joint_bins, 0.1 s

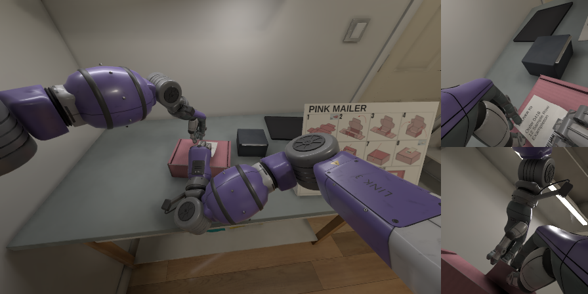R joints 105 13 -115 105 -24 -113 108, 569 -4 886, 84 -19 -50, 50 -5 87, 0, tips 15 43 124, 20 54 125, 4 53 125, -12 50 120. L joints 126 21 -99 72 89 -53 14, 639 7 897, -8 6 -99, -76 64 10, 14, tips 15 -32 125, 21 -61 125, 4 -61 125, -13 -62 121. Torso joints 351. Base. Head -9 41. Camera 191 -13 1238, 74 -11 -66, -15 -99 0

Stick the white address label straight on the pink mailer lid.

128 128 128 128 128 128 128 0 128 128 128 128 128 128 128 128 128 128 128 128 125 125 128 124 128 128 126 36 128 128 128 128 128 128 128 128 128 128 128 128 128 128 128 128 128 128
